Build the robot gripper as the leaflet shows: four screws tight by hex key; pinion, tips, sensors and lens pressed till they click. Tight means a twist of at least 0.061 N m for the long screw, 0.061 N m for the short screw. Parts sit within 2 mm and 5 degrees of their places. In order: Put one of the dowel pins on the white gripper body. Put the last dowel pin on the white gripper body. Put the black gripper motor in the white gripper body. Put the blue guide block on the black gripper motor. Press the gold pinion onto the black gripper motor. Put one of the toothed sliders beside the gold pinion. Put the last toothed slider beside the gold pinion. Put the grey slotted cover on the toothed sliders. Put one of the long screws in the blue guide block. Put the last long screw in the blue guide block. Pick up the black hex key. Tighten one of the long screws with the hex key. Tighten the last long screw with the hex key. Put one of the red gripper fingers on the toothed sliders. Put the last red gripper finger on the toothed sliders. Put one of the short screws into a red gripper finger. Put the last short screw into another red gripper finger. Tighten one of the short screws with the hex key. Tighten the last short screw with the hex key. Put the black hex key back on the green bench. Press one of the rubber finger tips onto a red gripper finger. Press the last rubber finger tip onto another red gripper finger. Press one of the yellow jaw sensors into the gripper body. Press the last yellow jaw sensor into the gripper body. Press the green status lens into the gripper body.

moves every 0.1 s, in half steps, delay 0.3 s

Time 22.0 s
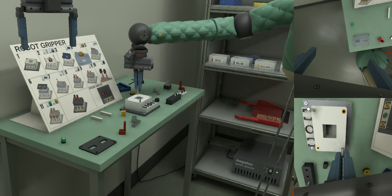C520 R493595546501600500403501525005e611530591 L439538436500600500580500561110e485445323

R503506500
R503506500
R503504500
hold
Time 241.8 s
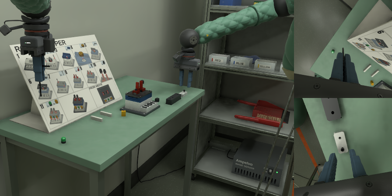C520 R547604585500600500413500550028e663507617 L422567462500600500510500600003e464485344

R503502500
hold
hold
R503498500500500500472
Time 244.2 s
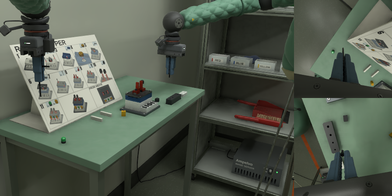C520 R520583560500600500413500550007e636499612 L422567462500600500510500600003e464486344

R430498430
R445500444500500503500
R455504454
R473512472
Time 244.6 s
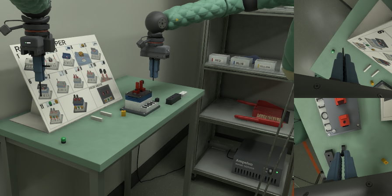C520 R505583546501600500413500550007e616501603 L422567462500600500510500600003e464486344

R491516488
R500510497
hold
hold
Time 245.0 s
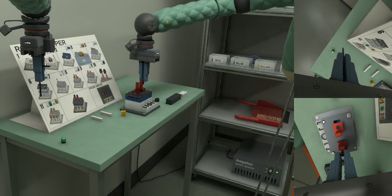C520 R498586539500600500413500550007e608504598 L422567462500600500510500600003e464486344

hold
hold
hold
hold
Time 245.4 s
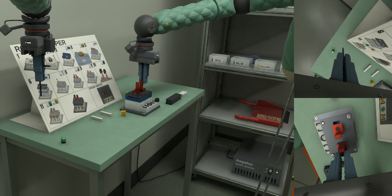C520 R498586539499600500413500550007e608504598 L422566462500600500510500600003e464486344

R504500501
R504504501
R503506500
R503504500
R503502500
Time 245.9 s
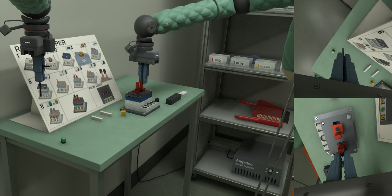C520 R498587539500600500413500550007e608505598 L422567462500600500510500600003e464486344

R503502500
R503504500
R503504500
R503502500
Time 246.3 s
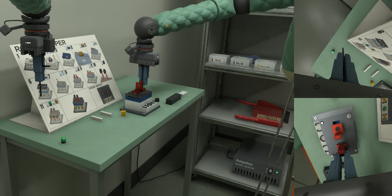C520 R498588539500600500413500550007e608505598 L422567462500600500510500600003e464486344

R503504500
R503506500
hold
R503508500
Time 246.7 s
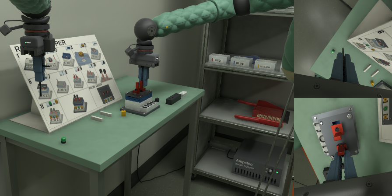C520 R498590539499600500413500550007e608506598 L422566462500600500510500600003e464486344

R503510500
R503498500
hold
R503498500
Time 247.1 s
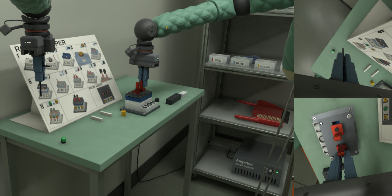C520 R498590539499600500413499550007e608506597 L422566462500600500510500600003e464486344

hold
hold
hold
hold
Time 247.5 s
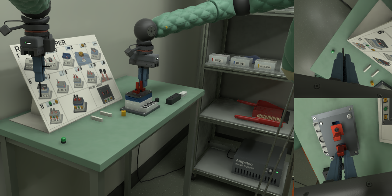C520 R498590539500600500413500550007e608506597 L422567462500600500510500600003e464486344

R503496500
hold
R502496497
R502498497
R501500498
R503504500
R503506500
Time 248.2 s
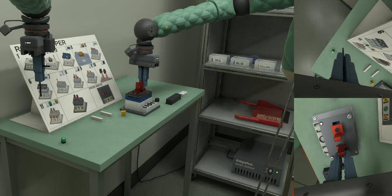C520 R498590539500600500413500550007e608506597 L422566462500600500510500600003e464486344

R503502500
R503502500
hold
R504500498
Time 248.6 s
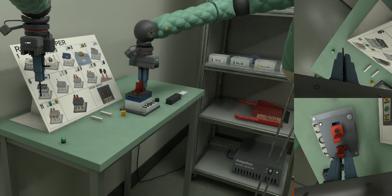C520 R498591539499600500413500550007e607507597 L422567462500600500510500600003e464486344

hold
hold
R503496500
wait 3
R503498500500500500523
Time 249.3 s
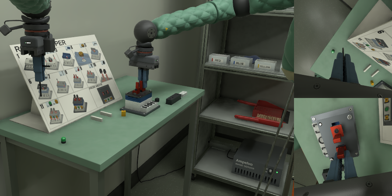C520 R498591539500600500413500550007e607507597 L422567462500600500510500600003e464486344

hold
hold
hold
R503494500 L504494501
R504480498 L512486507
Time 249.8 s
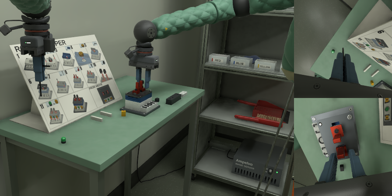C520 R498591539500600500413500550030e607507597 L422566462500600500510500600003e464486344

R506462499 L524476518500502500500
R506446502500508500500 L544478538500506500500
R512434507500518500500 L562486554500508500500
R528422519500530500500 L579492571500512500500
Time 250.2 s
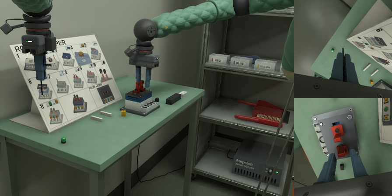C520 R498588539500600500413500550030e608505598 L425564464500600500511500599003e464486345

R549420531500542500500 L587494580500514500500
R569430544500552500500 L591496583500516500500
R582450554500558500500 L592496581500518500500e469526582
R592466561500562500500 L593496582500518500500e470528587
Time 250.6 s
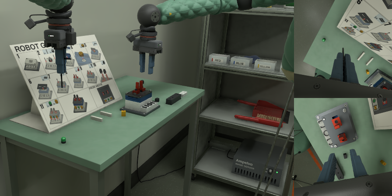C520 R504572543499600500426499567030e615497603 L440563478499600500519500598003e459490354

R593482562498562499500 L589496579500518500500e473528590
R595492563498564499500 L590498580501518498500e475530596
R595498561500560500500 L589498581501518498500e478530600
R591498558501554498500 L592502581500518500500
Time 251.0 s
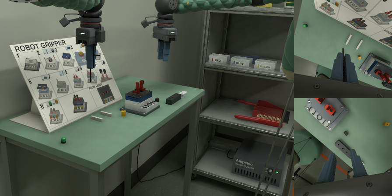C520 R522565555499600500463500593030e635494612 L459563496499600500532500595003e453495370

R584498555498546499500 L590504580500518500500
R568500546500534500500 L584510575500516500500
R555502536501524498500 L576520569500512500500e495530601
R538506523501514498500 L559532551500508500500
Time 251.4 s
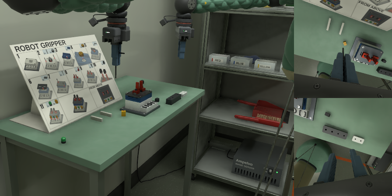C520 R541565568499600500504500600030e657495618 L478563514500600500544500590003e449501391

R525508514500508500500 L543540537501506498500
R512506504500504500500 L524538518501504498500
L509526504502502501500
L503512500
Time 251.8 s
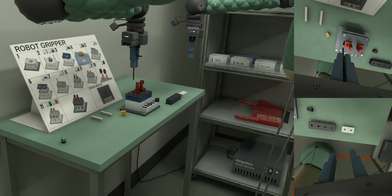C520 R550567575500600500517500599030e667496619 L492572527500600500551500586003e449507407

hold
hold
hold
hold
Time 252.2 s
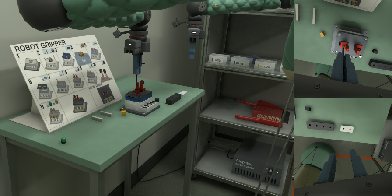C520 R550567574500600500517500599030e668496619 L492575527500600500552500586003e449509408

hold
hold
L501506498
L500514500
L502512501
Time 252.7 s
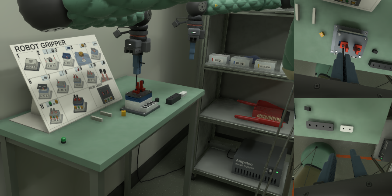C520 R550567575500600500517500599030e668496619 L492575527500600500552500586003e449509408

L502508501
L503506500
L501504498
hold
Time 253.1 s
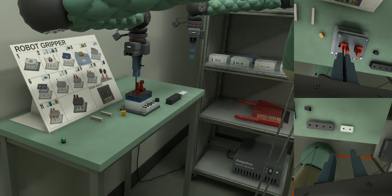C520 R550567575500600500517500599030e668496619 L492577527500600500552500586003e450510408

hold
L501498498499544502500
L501498498499590502500e498492513
L501498498500606500500
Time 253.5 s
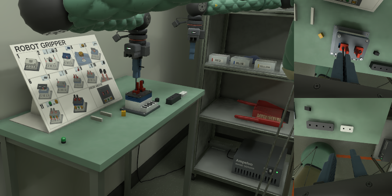C520 R550567575500600500517500599030e668496619 L491578527500600500552500586003e450511408

L501498498500606500500e498488513
L503498500499606502500
L503498500499606502500
L503498500499608502500e496486515
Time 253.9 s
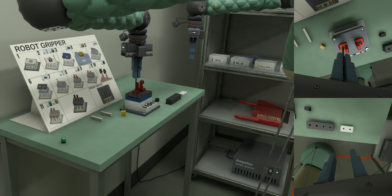C520 R550567575500600500517500599030e668496619 L491578527500600500596500529003e449508409

Re493498500 L503498500500608500500
L503498500500608500500
L503498500500606500500
L503498500500606500500
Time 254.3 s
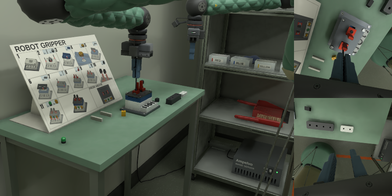C520 R550567575500600500517500599030e668495619 L491578527500600500587500450003e448504410

L503498500500606500500e498488516
L503498500500608500500
L503498500499608502500
L503498500499608502500
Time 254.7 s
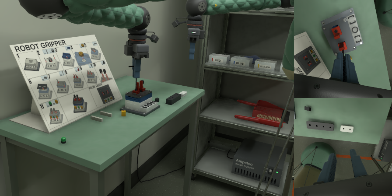C520 R550567575500600500517500599030e668495619 L491578527500600500515500401003e448501410

L503498500500606500500e499492514
L503498500500608500500
L503498500500610500500e500490517
L504498501500608500500
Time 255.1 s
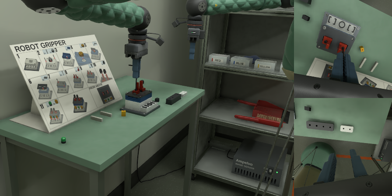C520 R550567575500600500517500599030e668495619 L491578527500600500447500415003e447499411

L504498501500600500500
L504498501500584500500e500494517
L503498500500558500500
L503498500500530500500
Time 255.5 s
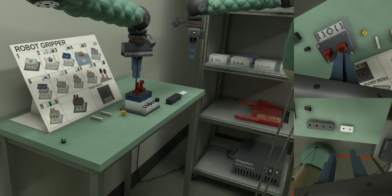C520 R550567575500600500517500599030e668495619 L491578527500600500401500486003e447496412

hold
hold
L503492500500484500500
L503486500500464500500
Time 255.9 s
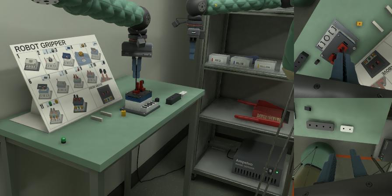C520 R550567575500600500517500599030e668495619 L491578527500600500400500506003e447495412

L503484500500434500500
L503488500500406500500e501508508
L501492498500394500500e501508508
L501494498499394502500e501512508
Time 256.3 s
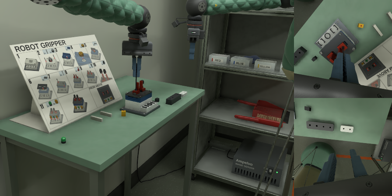C520 R550567575500600500517500599030e668495619 L491577527500600500405500470003e447496412

L504496498499392502500
L503496500500394500500
L503496500502392501500e501512506
L501496498500392500500
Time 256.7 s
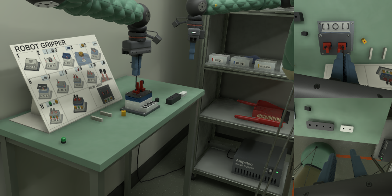C520 R550567575500600500517500599030e668495619 L491576527500600500447500415003e447497411

L503494500500394500500
L504496498500392500500
L504496498499392502500e501514508
L503496500500390500500
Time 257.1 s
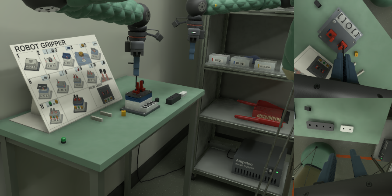C520 R550567575500600500517500599030e668495619 L491576527500600500525500403003e448500410

L503494500500394500500
L504496498500394500500e502514507
L504496498500392500500
L503496500500394500500
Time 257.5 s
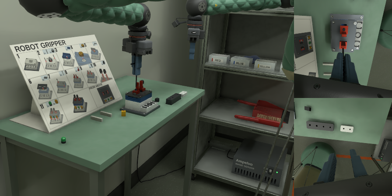C520 R550567575500600500517500599030e668495619 L491575527500600500587500451003e448503409

L503496500500392500500e504520511
L504496501500394500500
L504494501500392500500e503514510
L503496500500398500500
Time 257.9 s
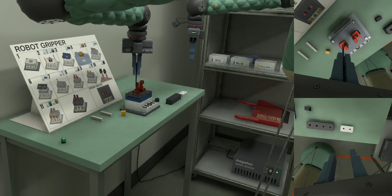C520 R550567575500600500517500599030e668495619 L491575527500600500596500529003e449506409

L503496500500422500500
L503496500502450501500
L503496500500476503500
hold
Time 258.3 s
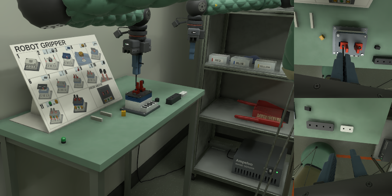C520 R550567575500600500517500599030e668495619 L491575527500600500553500585003e449508408

hold
L503496500500500500500
hold
hold
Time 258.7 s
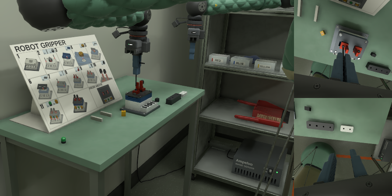C520 R550567575500600500517500599030e668495619 L491575527499600500543500590003e449509409

hold
L504506501
L504514501
L503514500
L503510500
L503506500
L503504500
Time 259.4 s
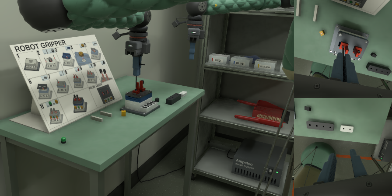C520 R550567575500600500517500599030e668495619 L492577527499600500543500590003e449510409

hold
hold
L503500500500544500500e498492513
L501498498500590500500
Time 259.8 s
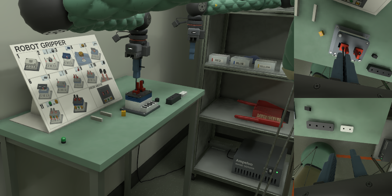C520 R550567575500600500517500599030e668495619 L492578527499600500543500590003e450510409

L501498498500606500500
L501498498500606500500
L503498500500608500500e498486516
L503498500499610502500
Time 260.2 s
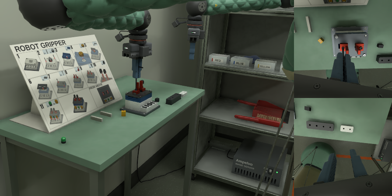C520 R550567575500600500517500599030e668495619 L491578527500600500588500548003e449508409

L503498500499610502500
L503498500500606500500
L503498500500608500500e498488513
L502498501500608500500
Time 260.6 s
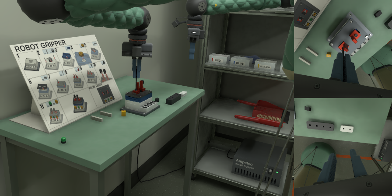C520 R550567575500600500517500599030e668495619 L491578527500600500598500479003e448505410

L502498501500610500500
L503498500500606500500e498488513
L503498500500608500500
L503498500500606500500
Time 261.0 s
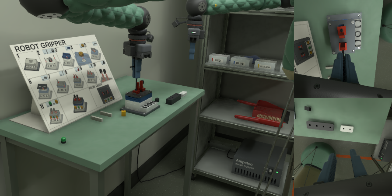C520 R550567575500600500517500599030e668495619 L491579527500600500542500409003e448502410

L503498500500606500500
L503498500500606500500e498486516
L503498500499608502500
L504498501499608502500
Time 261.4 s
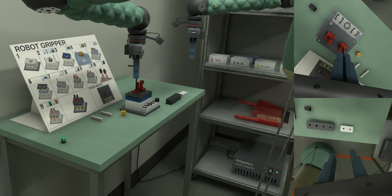C520 R550567575500600500517500599030e668495619 L491579527500600500474500403003e448499411

L504498501500606500500
L503498500501606498500e499490512
L503498500501598498500
L503498500500576500500
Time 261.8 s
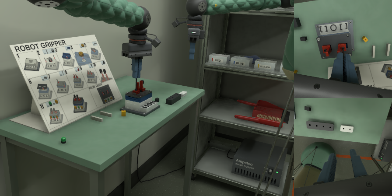C520 R550567575500600500517500599030e668495619 L491579528499600499412499452003e447496413

L503498500500542500500
hold
hold
L503492500502484501500
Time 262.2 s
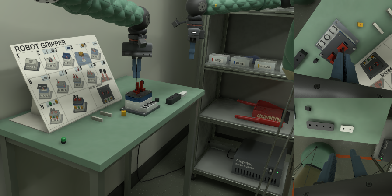C520 R550567575500600500517500599030e668495619 L491579528500600500400500506003e447494413

L503486500500464503500
L503484500499434502500
L503488500500406500500e501508508
L503492500500394500500e501510508
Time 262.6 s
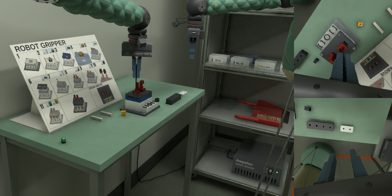C520 R550567575500600500517500599030e668495619 L491578528500600500400500494003e447494412

L503494500500396500500e501512508
L503496500500396500500
L501494498500392500500
L502496497500392500500e502514507
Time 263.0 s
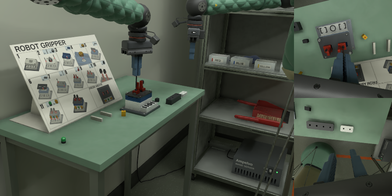C520 R550567575500600500517500599030e668495619 L491576528500600500438500421003e447496412

L503496500500392503500
L503496500499392502500
L504496498500394500500e501512506
L503496500500392500500
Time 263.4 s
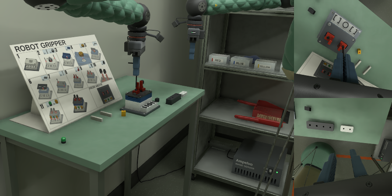C520 R550567575500600500517500599030e668495619 L491576527500600500506500400003e447498411

L503496500500394500500
L504496498500394500500
L504496498502394501500e502514507
L503496500500394500500
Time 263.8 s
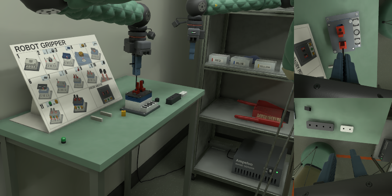C520 R550567575500600500517500599030e668495619 L491576527500600500576500435003e448501410

L503494500500392500500
L506496499500392500500e503516510
L504496501500394500500
L503496500500394500500
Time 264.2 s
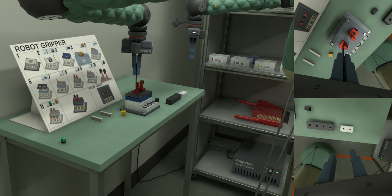C520 R550567575500600500517500599030e668495619 L491575527500600500599500510003e448504409

L503496500500402500500e502514507
L503494500502424501500
L503496500500450500500
L503498500500476500500
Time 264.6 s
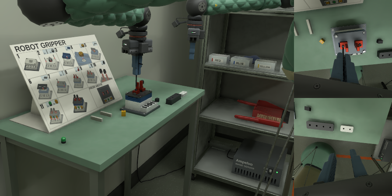C520 R550567575500600500517500599030e668495619 L491575527500600500557500582003e449506409

hold
hold
hold
L503496500499498502500
